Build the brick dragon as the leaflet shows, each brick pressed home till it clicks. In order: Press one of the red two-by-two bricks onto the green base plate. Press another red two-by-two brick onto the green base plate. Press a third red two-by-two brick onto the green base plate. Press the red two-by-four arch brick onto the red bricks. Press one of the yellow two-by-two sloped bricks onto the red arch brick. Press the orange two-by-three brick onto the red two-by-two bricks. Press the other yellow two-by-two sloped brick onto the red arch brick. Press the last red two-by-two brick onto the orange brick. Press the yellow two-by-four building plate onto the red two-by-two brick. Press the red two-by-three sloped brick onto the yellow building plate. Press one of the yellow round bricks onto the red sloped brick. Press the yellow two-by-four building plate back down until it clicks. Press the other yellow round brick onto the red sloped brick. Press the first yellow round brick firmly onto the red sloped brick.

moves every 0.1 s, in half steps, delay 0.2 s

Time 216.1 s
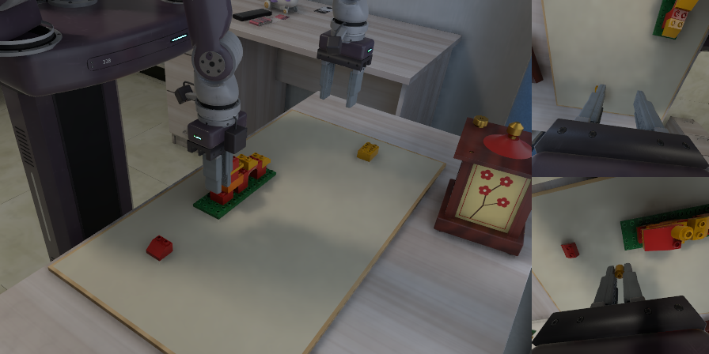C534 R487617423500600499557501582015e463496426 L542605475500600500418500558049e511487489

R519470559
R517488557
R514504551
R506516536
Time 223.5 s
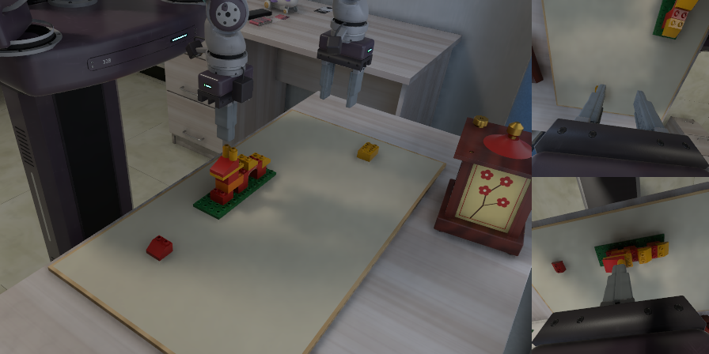C534 R486612444499600500558500582000e459490441 L542605475500600500418500558049e511487489

R496510500
R498510500
R500508500
R498506500
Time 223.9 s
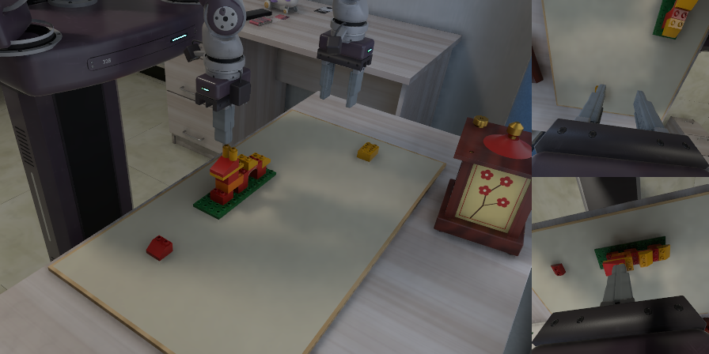C534 R486614444499600500558500582000e460492441 L542605475500600500418500558049e511487489

R498506500
R498504502
R498504502
R498498500
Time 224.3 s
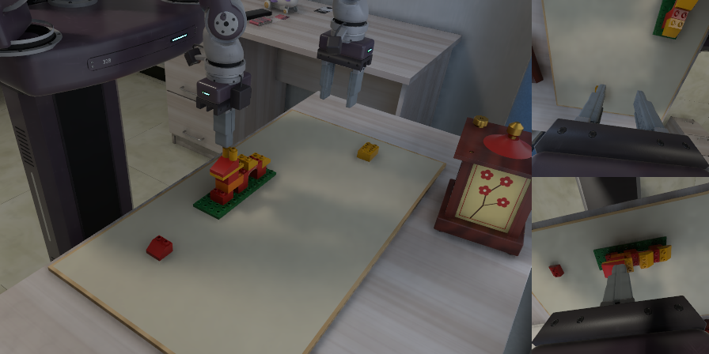C534 R486615444499600500558500582000e461493441 L542605475500600500418500558049e511487489

hold
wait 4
R498500500
R498506500
R498510500
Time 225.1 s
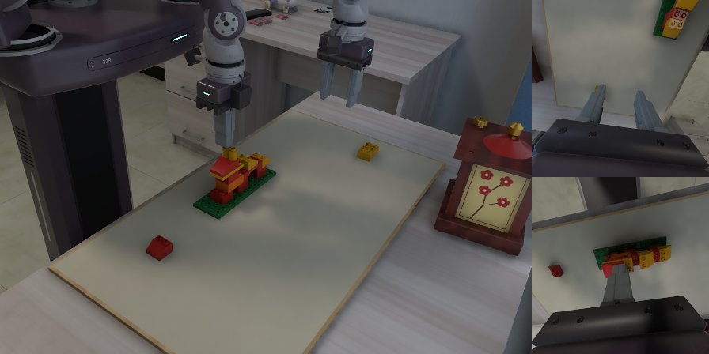C534 R486615444499600500558500582000e461493441 L542605475500600500418500558049e511487489

R498512500
hold
R498512500500500500500
hold
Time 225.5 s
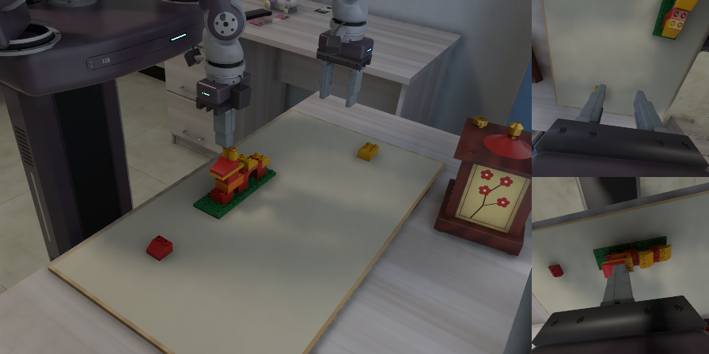C534 R486615444500600500558500582000e461493441 L542605475500600500418500558049e511487489

hold
hold
R498510500
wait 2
R498502500
R498494500
R498482502
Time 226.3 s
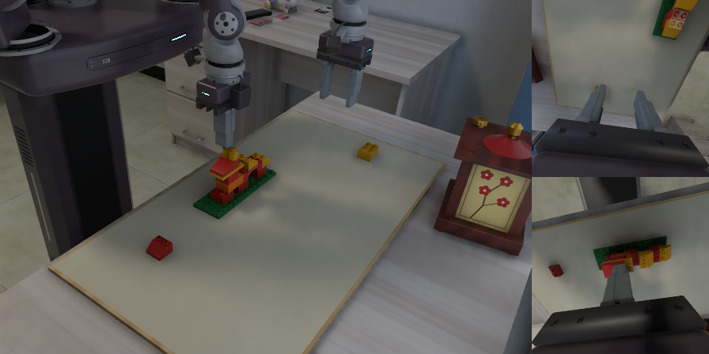C534 R486615444500600500558500582000e461493441 L542605475500600500418500558049e511487489

R498470502500500500533
R494462500
R494452496500500500540
R492446492500500500536
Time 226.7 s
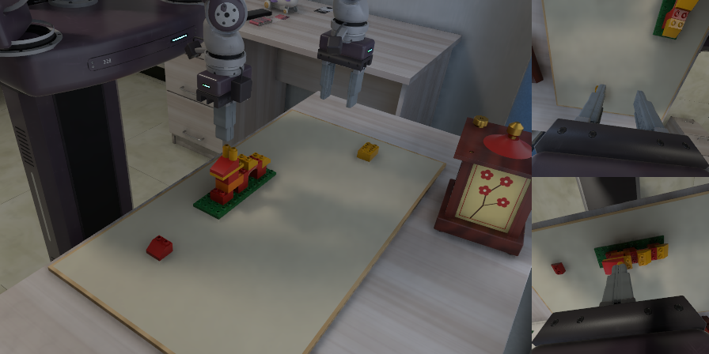C534 R486608444500600500558500582040e457489441 L542605475500600500418500558049e511487489

R491442488500500500540
R487444483500500500519
R487450483
R489462485
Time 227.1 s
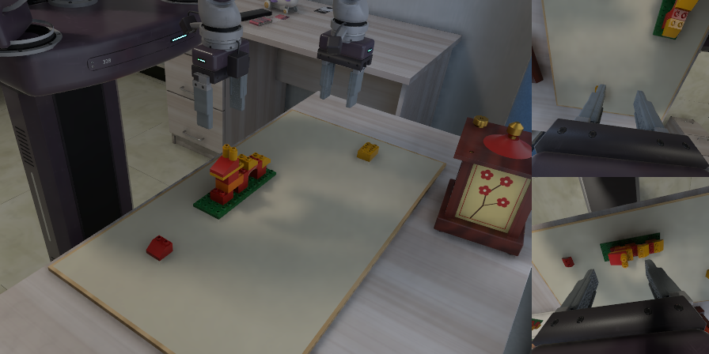C534 R484597442501600500558500582085e449480439 L542605475500600500418500558049e511487489

R493474488
R494484492
R494490498
hold
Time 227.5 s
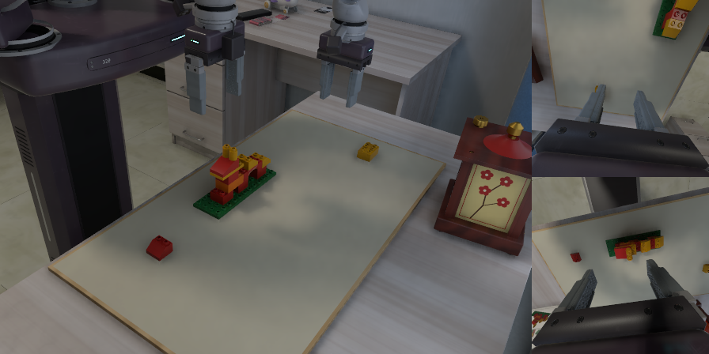C534 R483591439500600500558500582085e444476437 L542605475500600500418500558049e511487489

hold
hold
hold
hold
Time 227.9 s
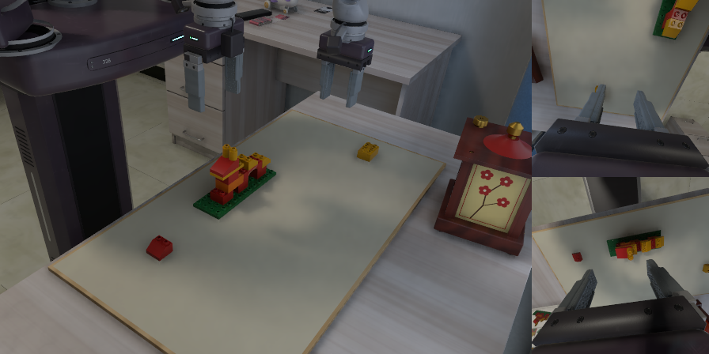C534 R483591439500600500558500582085e443476437 L542605475500600500418500558049e511487489

hold
hold
hold
hold
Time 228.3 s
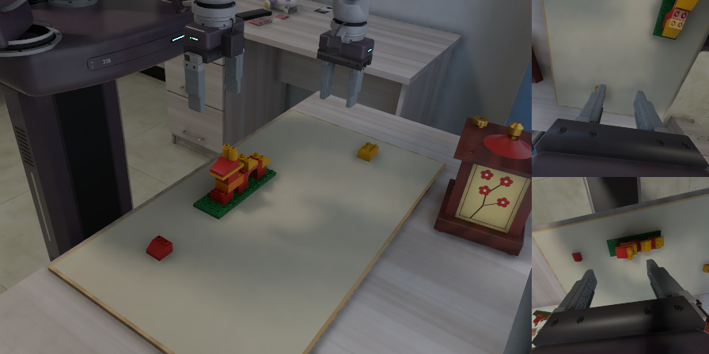C534 R483591439500600500558500582085e443476437 L542605475500600500418500558049e511487489

hold
hold
hold
hold
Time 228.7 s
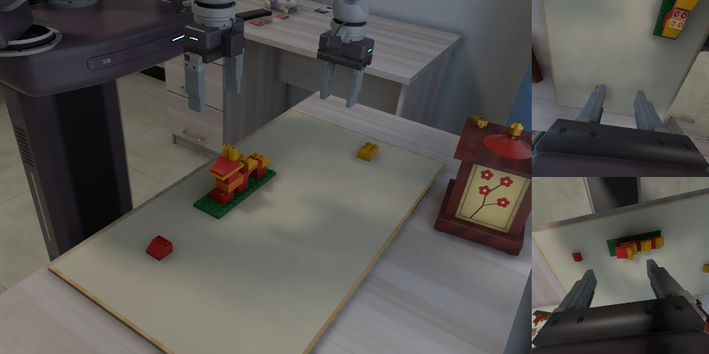C534 R483591439500600500558500582085e443476437 L542605475500600500418500558049e511487489

done
